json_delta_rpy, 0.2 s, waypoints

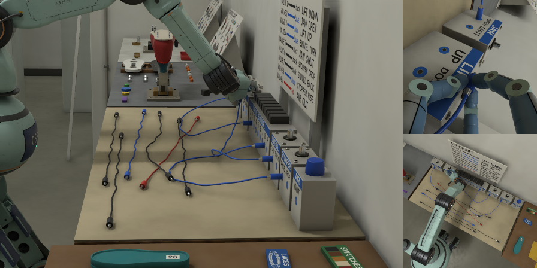R 669 272 899, 38 86 -33, 29 23 93, 7, tips 0 -11 145, 11 6 145, -10 7 144. Base. Camera 401 -1763 1344, 7 96 -28, 100 -6 2

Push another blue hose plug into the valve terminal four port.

{"arm": {"position": {"x": -4.5, "y": -0.2, "z": 4.0}, "rotation": {"roll": -0.1, "pitch": 0.0, "yaw": 0.0}, "grip": 0.04, "thumb": {"thumb_x": 1.0, "thumb_y": 15.7, "thumb_z": -9.7}, "index": {"index_x": -25.6, "index_y": -15.9, "index_z": -21.6}, "middle": {"middle_x": 20.4, "middle_y": -10.2, "middle_z": -13.8}}, "base": {"forward": 0.2, "left": -0.6, "turn_left": 0.0}}
